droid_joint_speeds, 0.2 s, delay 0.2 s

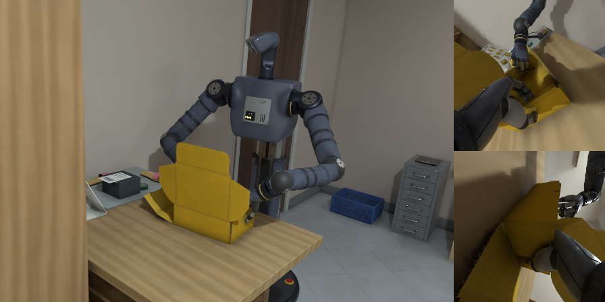R joints 29 34 -54 101 33 -34 -50, 561 -66 32, 73 -2 -68, 4 100 1, 0, tips 13 41 124, 23 53 125, 7 52 124, -10 43 56, -22 42 51. L joints 43 33 -39 73 94 -80 -74, 546 160 68, -1 -19 -98, 5 98 -19, 29, tips 15 -26 124, 24 -70 125, 6 -70 125, -10 -40 64, -22 -40 58. Torso joints 724. Base. Camera 1723 668 661, -86 -43 -27, -46 88 7

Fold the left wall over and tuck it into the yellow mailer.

[0.00, 0.00, 0.00, 0.00, 0.00, 0.00, 0.00, 1.00, 0.000, 0.000, 0.000, 0.000, 0.000, 0.000, 0.000, 0.000, 0.000, 0.000, 0.000, 0.000, 0.000, 0.000, 0.000, 0.01, 0.01, -0.03, 0.04, -0.06, 0.01, 0.03, 0.76, 0.000, 0.000, 0.000, 0.000, 0.000, 0.000, 0.000, 0.000, 0.000, 0.000, 0.000, 0.000, 0.000, 0.000, 0.000, 0.000, 0.000, 0.000, 0.00]
